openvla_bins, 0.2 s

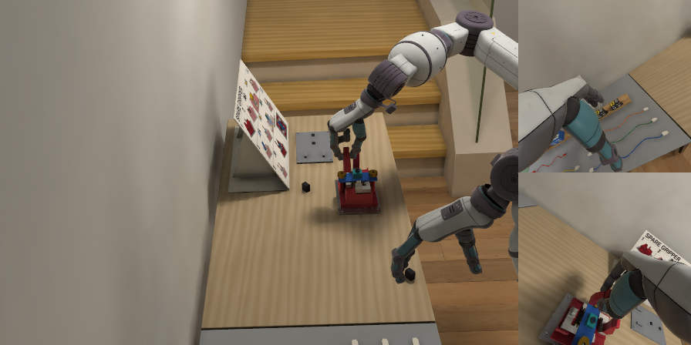R 252 -55 2058, 7 83 55, -100 4 6, 4, tips 21 40 153, 26 73 155, 8 55 79. L 339 181 1347, 7 84 54, 100 -5 -5, 119, tips 21 14 152, 30 -130 154, 6 -130 154. Base. Camera 1257, -7 -84 -54

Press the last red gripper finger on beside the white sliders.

145 138 117 128 128 128 0 128 128 128 128 128 128 128 128 128 128 128 128 128 128 128 255 128 128 128 128 128 128 128 128 128 128 128 128
